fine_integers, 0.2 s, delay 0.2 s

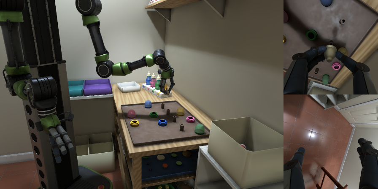R 471 -320 947, 66 -17 -73, 71 -18 68, 126, tips 0 -75 146, 12 74 147, -12 74 147. L 489 455 966, 0 0 -100, 40 92 0, 20, tips 0 19 145, 12 -18 146, -12 -19 146. Base. Camera 994 -642 1350, -51 80 -32, 84 54 0
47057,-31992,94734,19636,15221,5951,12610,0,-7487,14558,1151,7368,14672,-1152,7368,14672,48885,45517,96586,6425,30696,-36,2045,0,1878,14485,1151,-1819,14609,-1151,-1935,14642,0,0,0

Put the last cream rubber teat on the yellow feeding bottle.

47066,-31975,94738,19629,15219,5937,12610,0,-7483,14560,1152,7360,14675,-1151,7360,14675,43475,54544,97767,3552,31192,-17,563,0,1328,14386,1152,-1269,14460,-1151,-1381,14541,4,-10,-4
